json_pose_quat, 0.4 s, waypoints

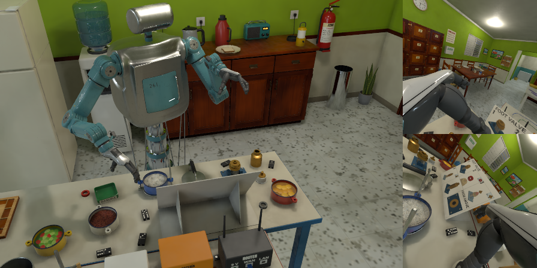R 428 -376 184, 8 -1 -100, 92 38 7, 96, tips 15 -27 114, 21 121 114, 4 122 115. L 503 158 458, 66 -57 -50, -71 -69 -14, 96, tips 15 12 123, 21 -106 124, 4 -106 125. Base. Camera 1506 -727 1097, -69 48 -54, 59 81 -2
{"right": {"position": [0.428, -0.376, 0.184], "rotation": [0.036, 0.558, 0.829, 0.019], "gripper": 0.096, "thumb": [0.015, -0.027, 0.114], "index": [0.021, 0.121, 0.114], "middle": [0.004, 0.122, 0.115]}, "left": {"position": [0.503, 0.158, 0.458], "rotation": [0.135, 0.783, -0.368, 0.483], "gripper": 0.096, "thumb": [0.015, 0.012, 0.123], "index": [0.021, -0.106, 0.124], "middle": [0.004, -0.106, 0.125]}, "base": [0.000, 0.000, 0.000]}

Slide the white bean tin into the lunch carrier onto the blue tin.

{"right": {"position": [0.457, -0.493, 0.123], "rotation": [0.110, 0.357, 0.927, -0.032]}}
